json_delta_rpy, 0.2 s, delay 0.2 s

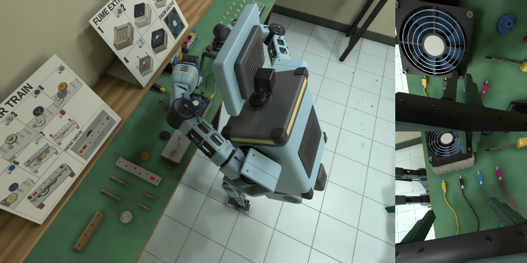R 451 -264 904, 1 50 -86, 100 0 1, 110. L 499 -114 878, 0 0 -100, 99 -11 0, 15. Base. Camera 119 595 1892, 21 -43 -88, -90 -43 0

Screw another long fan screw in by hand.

{"left": {"grip": 0.11}}
